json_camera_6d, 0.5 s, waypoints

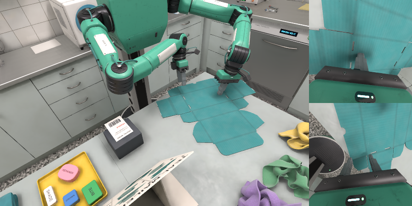R 146 -115 936, 16 88 45, 22 41 -89, 52. L 339 -55 902, -16 76 63, -95 5 -30, 0. Camera 625, -10 -72 -68
{"right": {"position": [0.146, -0.115, 0.936], "rotation": [0.962, -0.242, 0.123, 0.217, 0.411, -0.885], "gripper": 0.052}, "left": {"position": [0.339, -0.055, 0.902], "rotation": [0.258, 0.647, -0.718, -0.953, 0.050, -0.298], "gripper": 0.000}}

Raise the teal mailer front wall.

{"right": {"position": [0.126, -0.100, 0.951], "rotation": [0.960, -0.247, 0.130, 0.216, 0.360, -0.908], "gripper": 0.055}, "left": {"position": [0.339, -0.049, 0.908], "rotation": [0.257, 0.649, -0.716, -0.953, 0.049, -0.298], "gripper": 0.000}}
